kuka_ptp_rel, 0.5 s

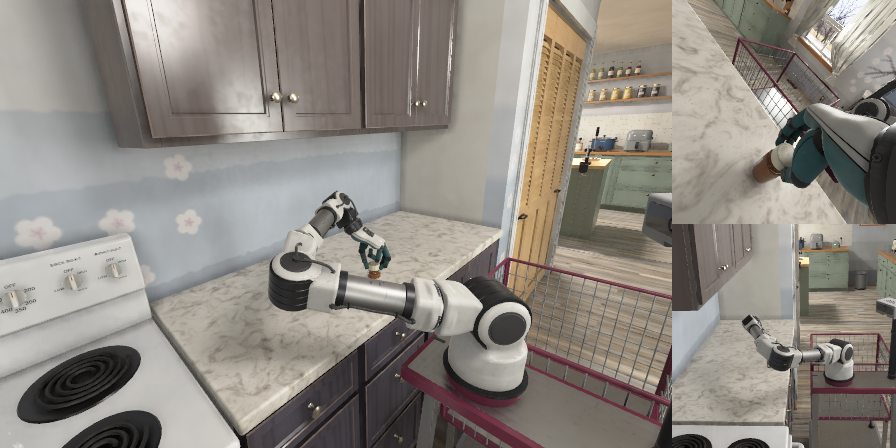R joints 41 79 -104 112 37 94 82, 169 -499 96, -2 0 -100, -48 88 1, 27, tips 2 27 122, 26 66 124, 9 71 124, -10 43 56. Camera 891 77 531, -66 -69 -30, -71 70 -4

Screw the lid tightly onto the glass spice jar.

PTP_REL {A1 4.37, A2 -3.18, A3 3.69, A4 -3.30, A5 -0.54, A6 7.47, A7 15.94}
GRIP(9.9)
